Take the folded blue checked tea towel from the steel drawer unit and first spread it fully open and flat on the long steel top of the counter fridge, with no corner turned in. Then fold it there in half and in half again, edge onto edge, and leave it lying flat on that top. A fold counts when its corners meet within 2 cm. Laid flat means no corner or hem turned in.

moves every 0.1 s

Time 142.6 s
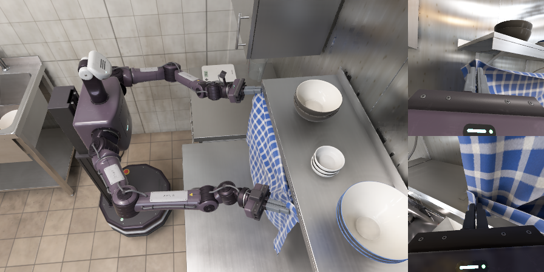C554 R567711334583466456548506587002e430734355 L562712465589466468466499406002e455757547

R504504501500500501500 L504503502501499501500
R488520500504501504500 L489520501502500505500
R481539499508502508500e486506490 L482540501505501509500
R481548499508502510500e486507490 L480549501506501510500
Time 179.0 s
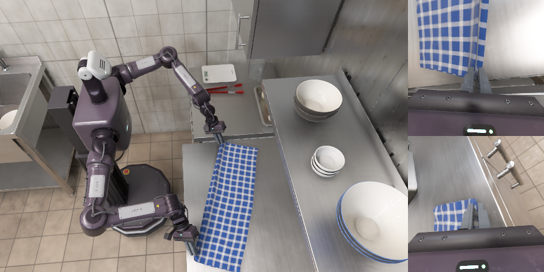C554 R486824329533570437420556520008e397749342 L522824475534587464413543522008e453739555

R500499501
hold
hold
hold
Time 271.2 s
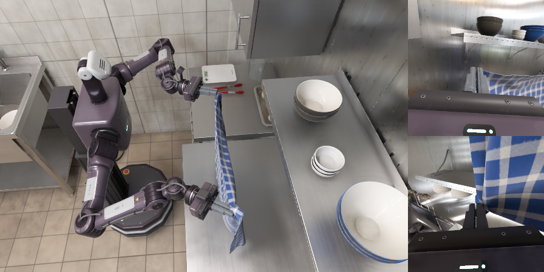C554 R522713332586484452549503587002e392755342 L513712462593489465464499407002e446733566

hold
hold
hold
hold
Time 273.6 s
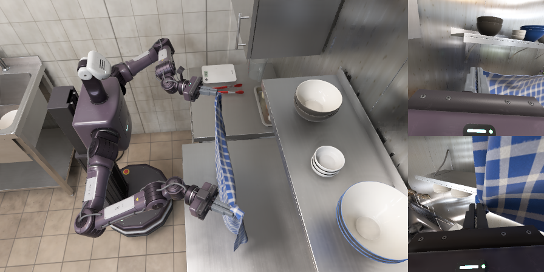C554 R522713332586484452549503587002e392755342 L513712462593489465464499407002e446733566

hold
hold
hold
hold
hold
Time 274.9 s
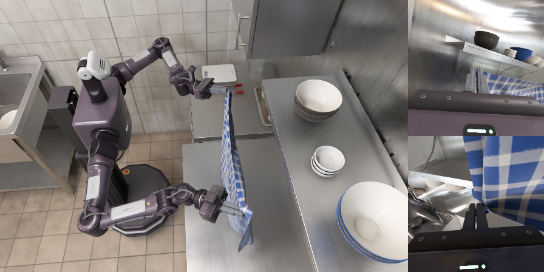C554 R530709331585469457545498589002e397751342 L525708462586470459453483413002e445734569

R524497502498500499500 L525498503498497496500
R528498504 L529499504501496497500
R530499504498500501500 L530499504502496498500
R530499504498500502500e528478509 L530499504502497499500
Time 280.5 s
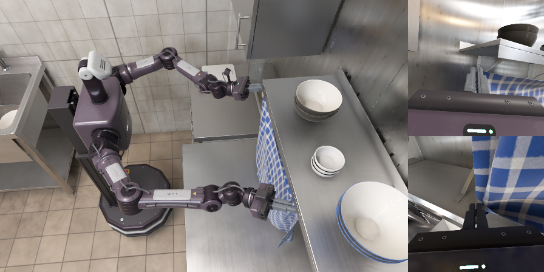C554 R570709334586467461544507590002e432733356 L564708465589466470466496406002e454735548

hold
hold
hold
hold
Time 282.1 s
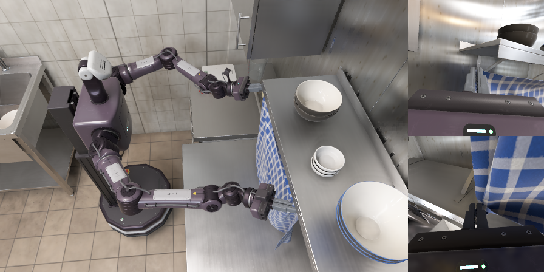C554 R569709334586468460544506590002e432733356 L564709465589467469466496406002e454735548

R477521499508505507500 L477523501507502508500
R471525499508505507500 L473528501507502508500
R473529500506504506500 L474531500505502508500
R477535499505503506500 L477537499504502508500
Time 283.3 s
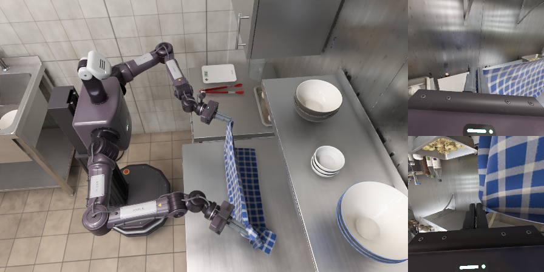C554 R536762331585518450550505587002e401749342 L528762463590510458457503410002e446742569

R473541499505500513500 L469542499508505508500
R472539499505499513500 L468540499510507508500
R471537498504500512500e484511499 L469538499511508508500
R470535498504500511500e484513500 L469536499512510507500
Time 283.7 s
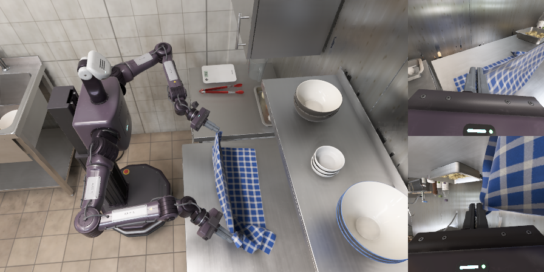C554 R523779330580536452548509587002e392754342 L515779462583527451447511416002e444745573

R470532499504500511500e485511501 L469534498514512506500e497495503
R469531499503500512500e486509501 L468531498516513506500
R469529498503500511500 L468529499518515507500
R469528498503500510500 L469528499519515507500
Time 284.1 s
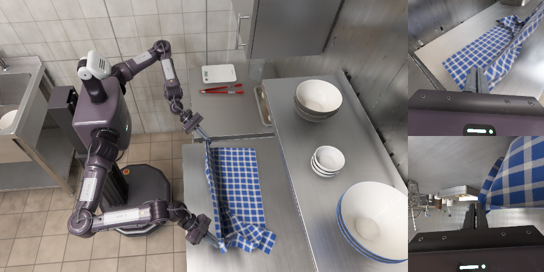C554 R510794329573552455546512588002e384759342 L501794461568548444429524434002e442742575

R468527498502500510500 L468527498519515507500
R468526499502500510500 L468527498520514507500
R468527499503500510500e486507503 L468528499521514507500
R469526498503500510500e489508504 L469528499521513507500
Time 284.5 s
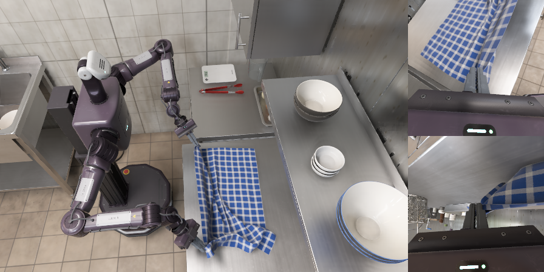C554 R496806328564564457543516589002e376763344 L487806459550571450414532461002e446737569

R469526498503500510500 L469527499521511507500
R468526498503500510500 L468526499520510507500e515486462
R467525498503500511500 L466526499519510507500
R466523498503500512500 L466523499517510507500
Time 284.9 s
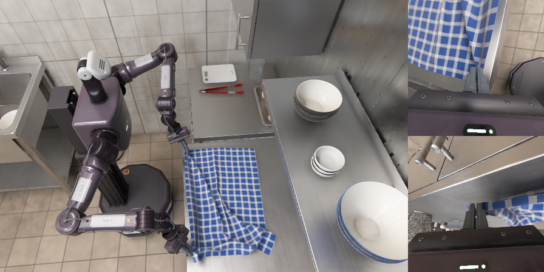C554 R482818327553576461540518590002e370765346 L473818458534588467406531485002e452732553

R464521498503499514500e496501502 L465522499515510506500
R464520499503499514500 L464521499513510506500
R466518499503500513500 L465519499511509506500
R479510499502500509500 L478511500507506503500
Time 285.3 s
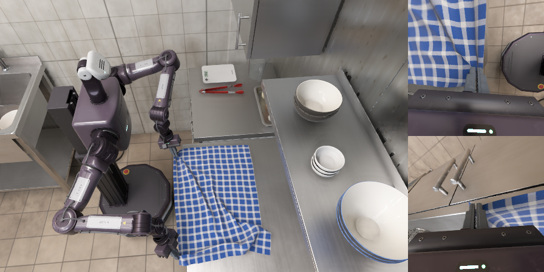C554 R468826326538586465536521591002e367765347 L459827458524595479403525502002e455732539

R493502500
hold
hold
hold
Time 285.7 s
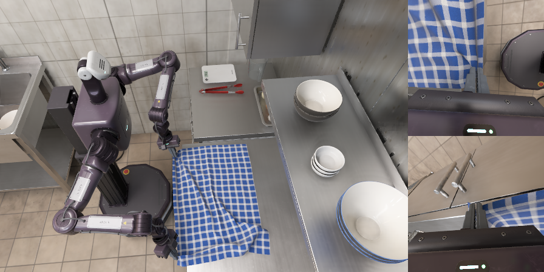C554 R467827326536587466535521591002e367764347 L458827458523595481403524505002e456732538

hold
R499499500499500500510 L498499501500500501510
hold
R499499501500500500500 L499500501
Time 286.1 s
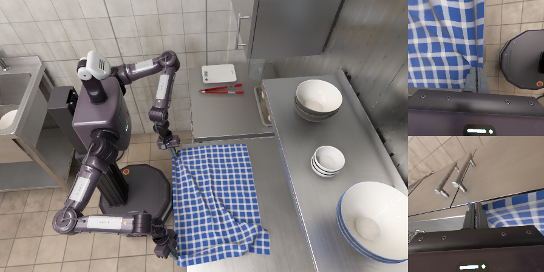C554 R466827326535587465535522591002e367764347 L458827458522596480403523504002e456732538

R499499500
hold
hold
R499498501500500500511 L499499500500501499511
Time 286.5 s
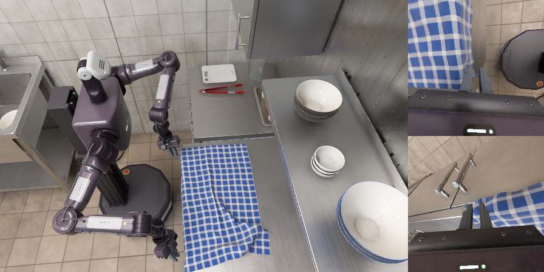C554 R466827326535587466535522591019e367764347 L458828458522596481403523505019e456732538

hold
R499499501500500500512 L499500501500500500512
hold
R499496501 L499497501
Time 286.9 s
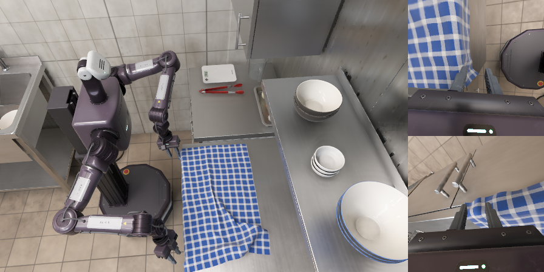C554 R466827326535587466535522591035e367764347 L458828457522596481403524505035e456732538

R499482501 L499483500
R499469501e503490496 L500469500
R501465502498499500500e507484495 L501465502499499500500
R504468503497496501500e508480494 L502468502498498500503
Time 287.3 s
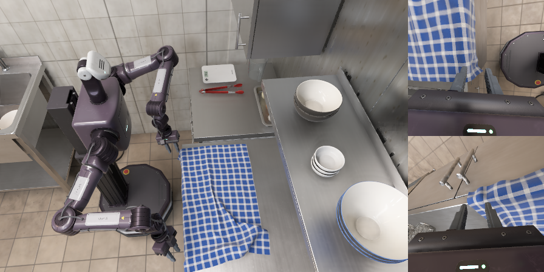C554 R467814326536586465534523591035e369761346 L458815457523595480403524504035e454726540

R512475503496489503500e511479493 L509476501497496500500
R519485504494482505500e517482494 L515485500496494501506
R527493505491476506500 L521494500494492501500
R531500506489472506500 L524500500492490501509
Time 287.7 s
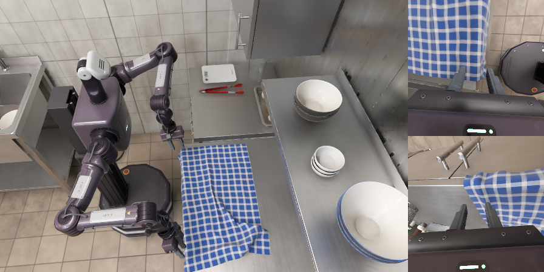C554 R477809328540586467502535594035e375753343 L466810457524594475403522492044e452725545

R533502506487470506500 L526501501491489501500
R532501506486470507500 L526501502492489500503
R532501507485471507500 L525502502492489500500
R532502507484471507500 L526501501492489500503
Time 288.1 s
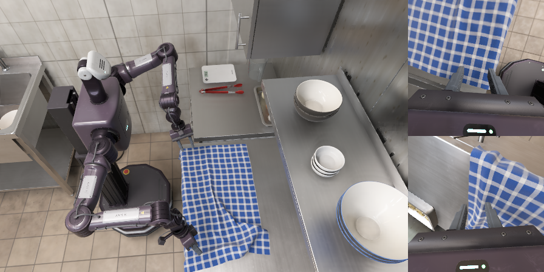C554 R492810330545583468458551575035e386750342 L478811457528591468406519472050e452730551

R532503506483471507500 L526501501492488500500
R533502506483471506503 L526502501492488499504e500507505
R533501507483471507500 L526502501493488499500
R532500507482471507500 L525501501493488500503
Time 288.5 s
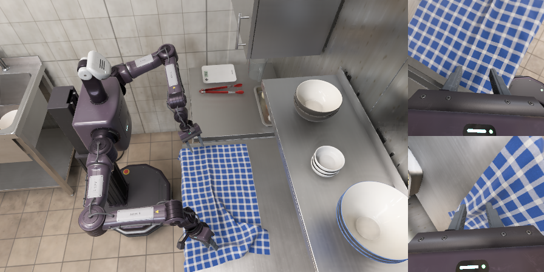C554 R508812333550581469426559533038e398750342 L490812457534587464413515453057e452734554

R533500506481472507500 L525501500492489500500
R533499506480473507500 L526501501493488499503
R532499507479473507500 L526501501493488499500
R532500507478473507500 L525501500493488499503
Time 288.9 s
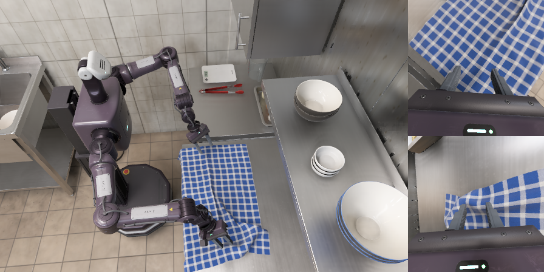C554 R521812335554577467416553487038e409750344 L501813457541583461421510439060e453738555

R533500507478473507500e529498509 L525501500493488499500
R532499506478474508500 L525502501494488498504
R532498506477474508500 L526502501494487498500
R532500507476475508503 L526502501494487499503
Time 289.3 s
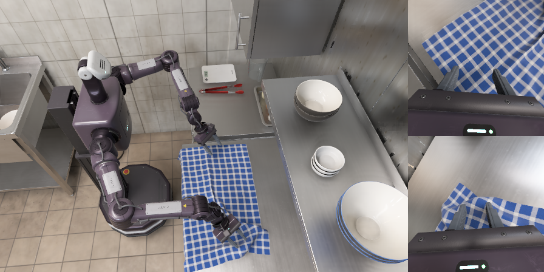C554 R538813338560572464429526434038e421749348 L515814457551578463437504422070e454743553

R533500507475476507500 L526501501494488499500
R530500506476477507500 L523501501495489498500
R517499504485486505500 L513500501497493498500
R504498502 L503499501
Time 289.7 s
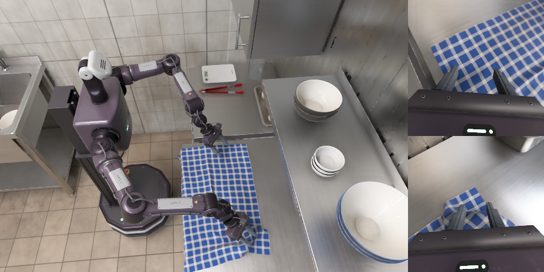C554 R549814340563567461448499414041e431749353 L523815457556575465448500415070e455746550

L498498501
R498498501500500499500
hold
hold
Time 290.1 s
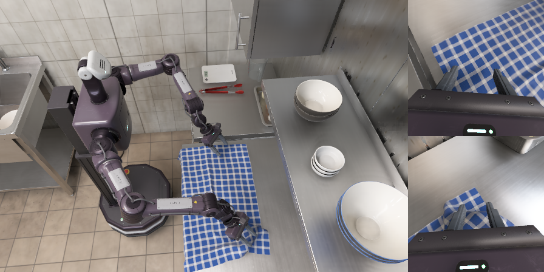C554 R549814340564567461448499414041e431749353 L523814457557575465448500415070e455746550

hold
hold
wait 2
R498498501
R497498501 L498498500
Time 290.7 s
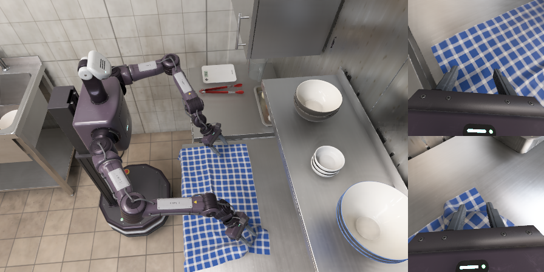C554 R549814340564567461448499414041e431749353 L523815457557575465448500415070e455746550

hold
R498498500
hold
R499498501
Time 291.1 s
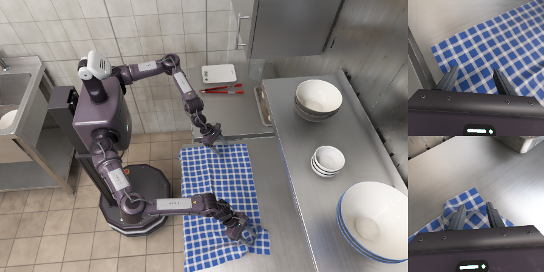C554 R549813339564567461448500414041e431749353 L523814457557575465448500415070e455746550

R501499500500500500485 L500501500
R509505495499500497500 L508508499
R518513490497501495472 L515516499
R521516488496501494500 L518519499
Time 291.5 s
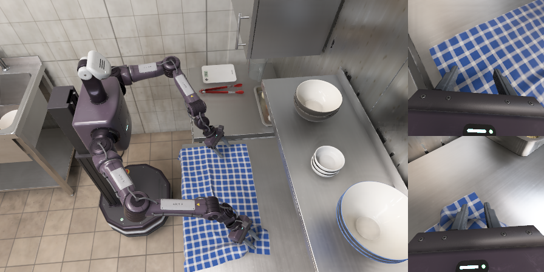C554 R553816337566564459448500415031e434751355 L527818456557575465448500415070e456748547

R519514490496501494481e519510515 L516518499
R512513493497501496500e516508513 L510514500
R506510497498500497500e511508510 L503510500
R501510499 L500507501
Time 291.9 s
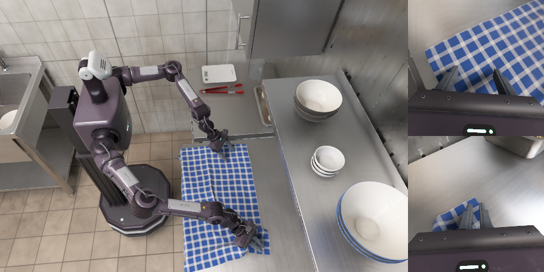C554 R560823333569557456447499415012e439754360 L532825456556575465448500415070e457752544

R499511499 L499506501
R498508493 L499505501
R498503487
R497500482 L499501501
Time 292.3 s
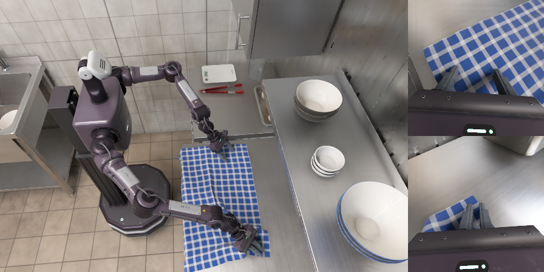C554 R560827329570557456447500415012e440756361 L532827456557574465448500415070e457753544

R496500480
R497499479
R497499480
R498495483
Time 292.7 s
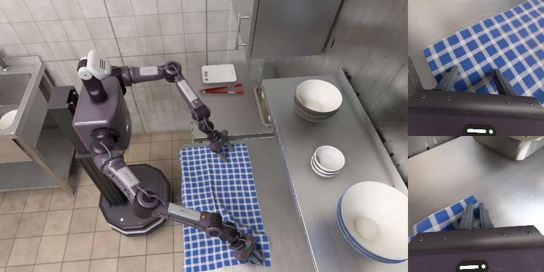C554 R559827319569557456447500415012e440757361 L532827456557574465448500415070e457753544

R497489487500500500505
R492481496501500501500
R484476505503500504521
R470478514505500507500 L498501501
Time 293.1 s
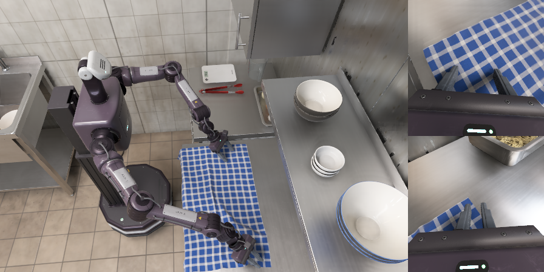C554 R554819318567561458447500415026e436753357 L532827456557574465448500415070e457753544

R458483520507500509531
R453486523507499510500
R456488522505498510500
R472492514502499507500
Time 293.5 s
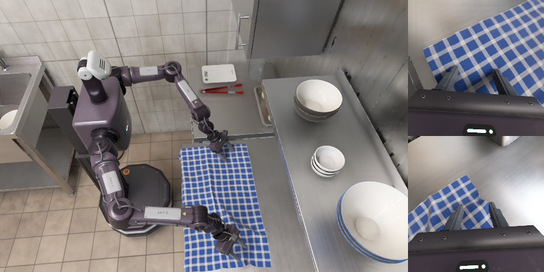C554 R535813327558573465448500414050e421748348 L532827456557574465448500415070e457753544

R490497505501500503500
R499500501
hold
hold
hold
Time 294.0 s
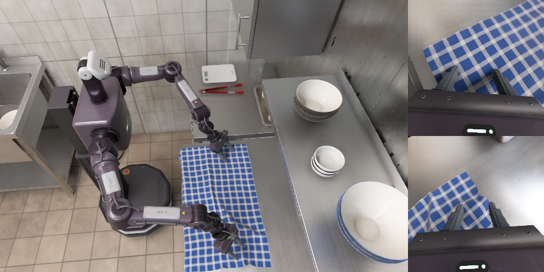C554 R535814327557574465448500414050e420748348 L532827456557574465448500415070e457753544

R497514507500500500516
R496529512500500500520
R497529510
R499520507e509502503 L500501501
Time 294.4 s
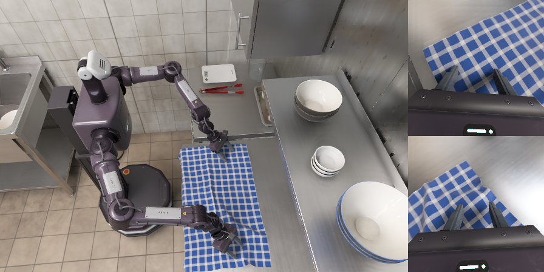C554 R534823331557574465448500414050e421750348 L532827455557574465448500415070e457753543

R504512504 L504501502
R511506503 L510501504
R517503503 L518501505
R522500503 L523501506
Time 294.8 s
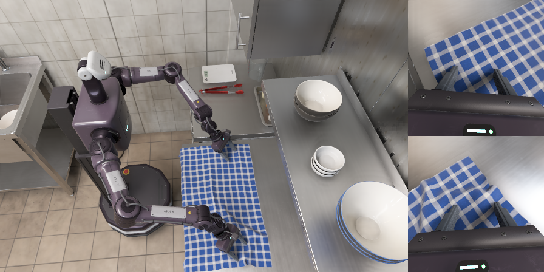C554 R539827332557574465448500414070e427750351 L537827456557574465448500415070e457753542

R524500503 L525501507
R524500503 L525501506
R524500502 L525502506
R524500502 L525502507
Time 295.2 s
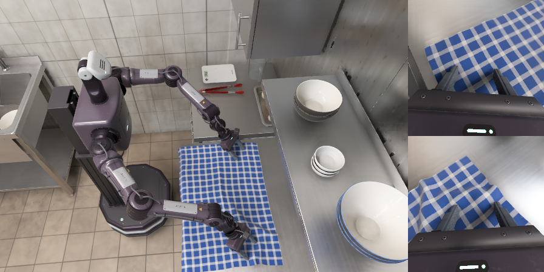C554 R550827333557574465448500414070e438752358 L548827458557574465448500415070e458755535

R524500503 L525502507
R524499503 L525502506
R522497503 L523499506500499501500
R518492502 L518495506
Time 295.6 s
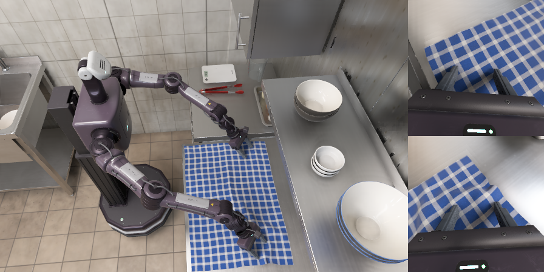C554 R561827333557574465448500414070e449755370 L560827461556575465448500415070e458756524

R508481502 L508483504
R496471501 L496471504
R481470497 L481471506
R470475494 L470477508
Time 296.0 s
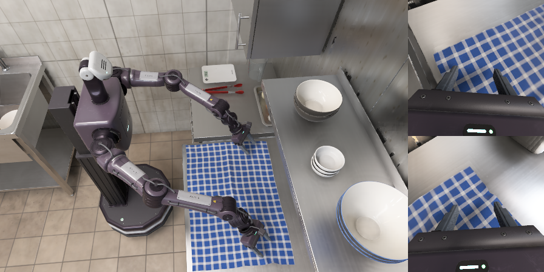C554 R561818333557574465448500414070e447750367 L560818462557575466448500414070e458751529

R464482492 L464482509
R462485491 L461485509e495486536
R461486490 L459486509e493486533
R463487491 L461487509
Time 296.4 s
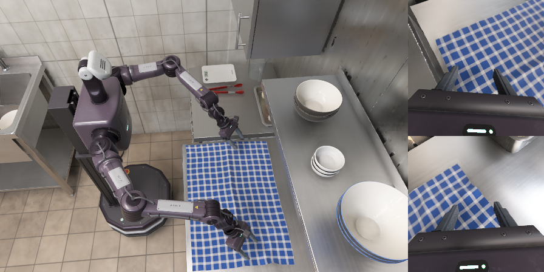C554 R545810329557574465448500414070e430746353 L543811466557575466448500414070e456744547

R477492495 L476492506
hold
R500500501
hold
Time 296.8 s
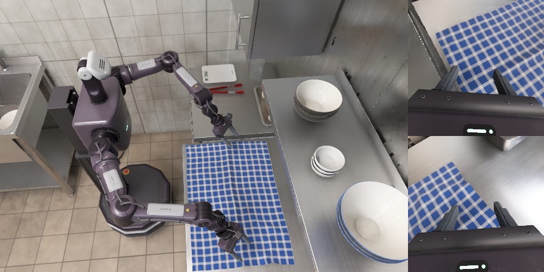C554 R539809327557574465448500414070e424746350 L537809467557575466448500414070e454743552

hold
L497498501
L497498501
R498498501 L497499501
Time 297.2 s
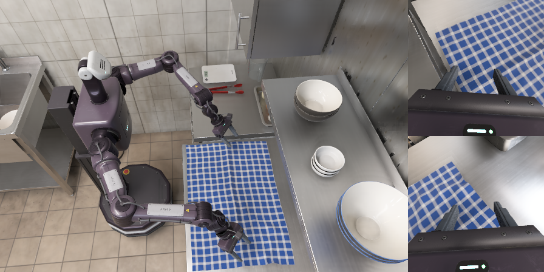C554 R539808327557574465448500414070e424746349 L537809467556575466448500414070e454743552

R498498501
hold
hold
R499494500497512495493 L496500502507512504493
R499489498495523491486e514496508 L493501504514523508486
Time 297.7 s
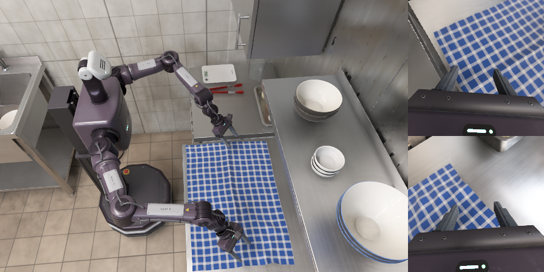C554 R539808327557573463446500416070e424746349 L536809467555576465446500416070e454741551

R499488498495526491500 L493500505515526509500
R499487497497527492480 L493502505514526509480
R499488497500527495500 L493501505512525508500
R499488497502526497493 L492501504511524508493
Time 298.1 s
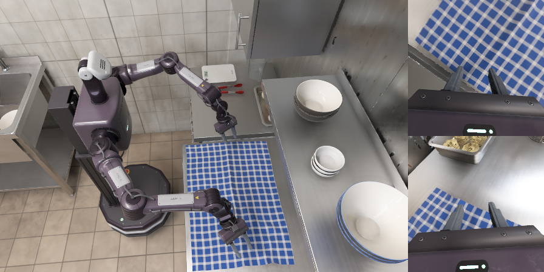C554 R539802325543564436415505448049e435744356 L534810469527591467414507449050e456735539

R498488497503525499500 L492501505509523507500
R498489497504523502494 L493500504506521506493
R498491500503516503500 L494499504503515504500
R497495502502510503500 L495499503501510501500
